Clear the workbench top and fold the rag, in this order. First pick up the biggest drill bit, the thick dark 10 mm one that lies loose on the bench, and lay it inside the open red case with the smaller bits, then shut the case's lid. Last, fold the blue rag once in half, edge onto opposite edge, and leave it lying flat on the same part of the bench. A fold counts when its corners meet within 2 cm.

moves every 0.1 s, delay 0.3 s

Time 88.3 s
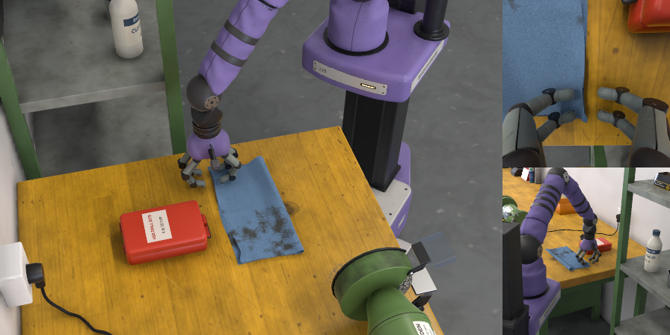C545 R475802537500600500403500475030t518477630i518523631m482523631r482477631e522679567

R492501500
R494500500
R497497500
R498494500
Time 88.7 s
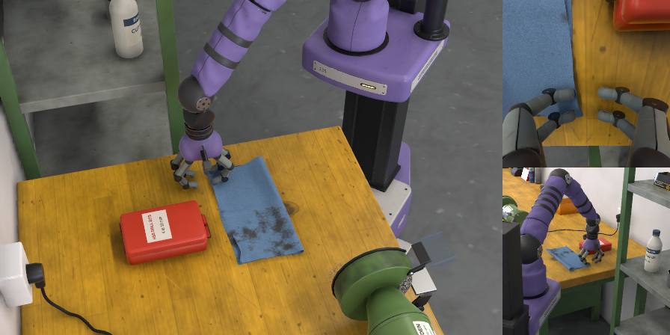C545 R470802537500600500403500475030t518477630i518523631m482523631r482477631e520681567

R499488500
R500483501
R501478503
R501475506
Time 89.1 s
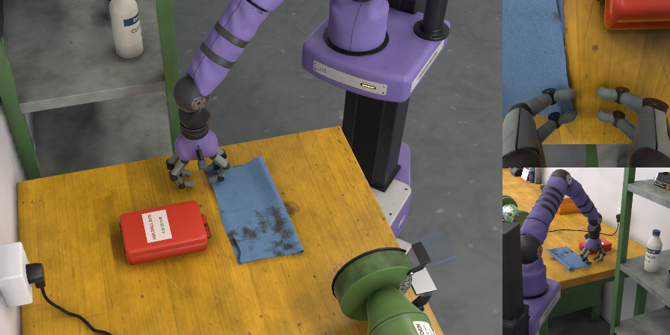C545 R469800536500600500403500475030t518477630i518523631m482523631r482477631e520680568

R501478508
R501484508
R500492505
hold
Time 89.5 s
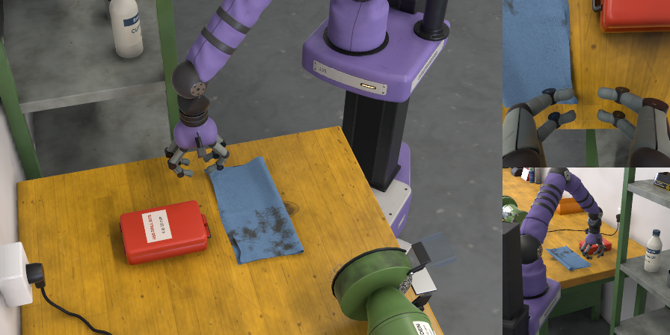C545 R469790539500600499403500475030t518477630i518523631m482523631r482477631e523673572

hold
hold
R505489502t500498500i500502500m500502500r500498500
R510477504t500492500i500508500m500508500r500492500
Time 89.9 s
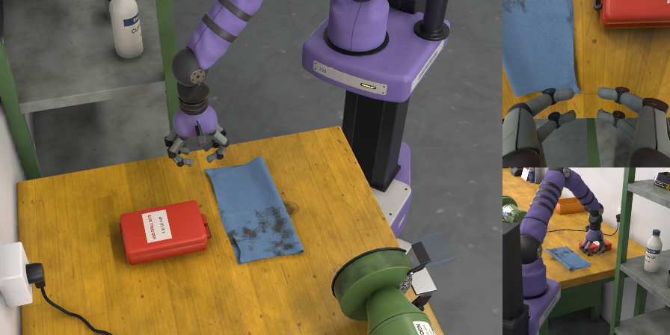C545 R469788540500600500403500475030t518477630i518523631m482523631r482477631e524671573

R514467505t500489505i500513506m500513506r500487506
R516464506t500487510i500516512m500516512r500484512
R516462506t500490511
R517462506t500494507
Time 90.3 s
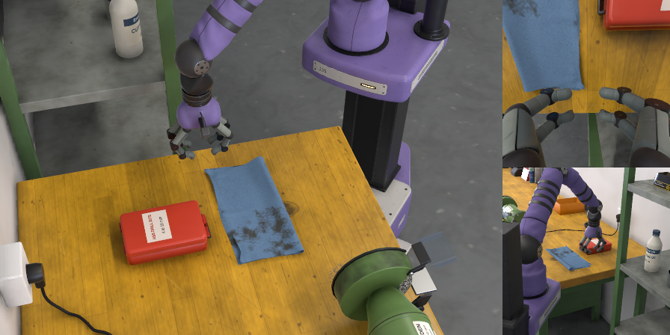C545 R473779541500600499403500475044t518470632i518530632m482529632r482470632e528665576

R516463505t500497503
R515464505e521484515
R513471505e517487512
R510479503e510491510
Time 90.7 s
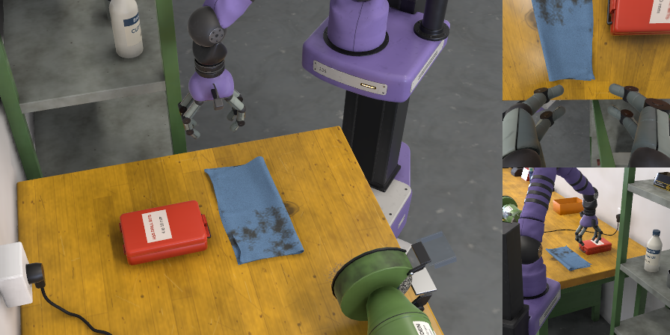C545 R480762544500600499403500475066t518460643i518541643m482541642r482459643e537655585

R504489502
R501496501
hold
hold
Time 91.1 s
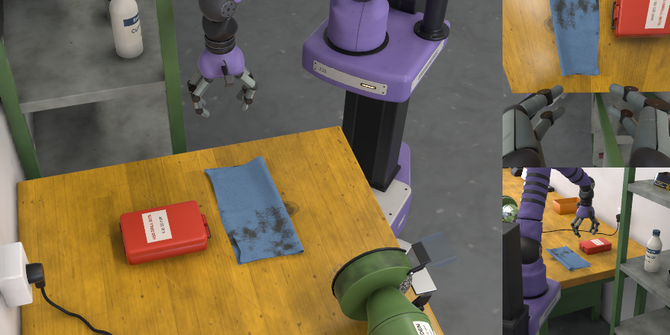C545 R484753546500600500403500475066t518459643i518541643m482541643r482459643e543650589

hold
hold
hold
hold
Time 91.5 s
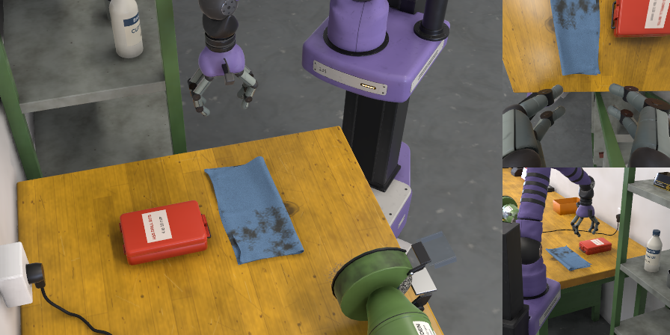C545 R484753546500600500403500475066t518459643i518541643m482541643r482459643e543650589

hold
hold
hold
hold
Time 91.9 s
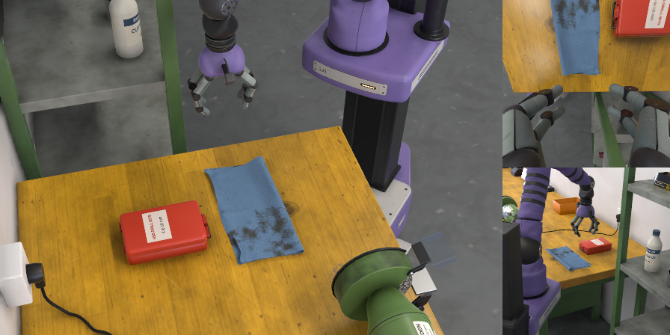C545 R484753546500600500403500475066t518459643i518541643m482541643r482459643e543650589

done
